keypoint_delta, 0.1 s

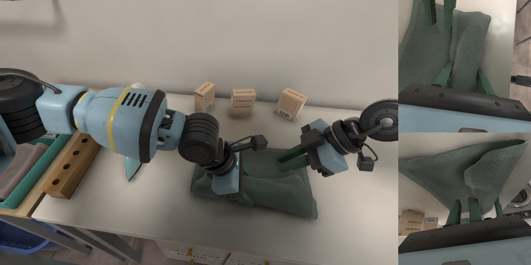R 207 405 256, -56 82 9, -15 0 -99, 18. L 117 440 205, 56 82 -9, -15 0 -99, 53. Base. Head 9 49. Camera 1282, 0 75 66, 100 0 0

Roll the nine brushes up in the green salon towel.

R500501522501500508499500492 L500501500501500505499500496 B500500500 E501500
